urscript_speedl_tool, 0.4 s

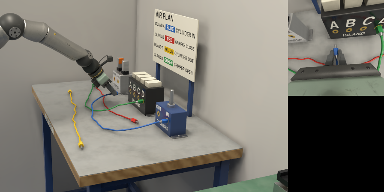R -125 562 1760, 56 78 29, 40 5 -91, 14. Camera 626, 1 31 95, 100 -3 0

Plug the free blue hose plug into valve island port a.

speedl(in_tool([0.025, 0.003, 0.017, 0.00, 0.00, 0.00]), a=5)
rq_move(255)
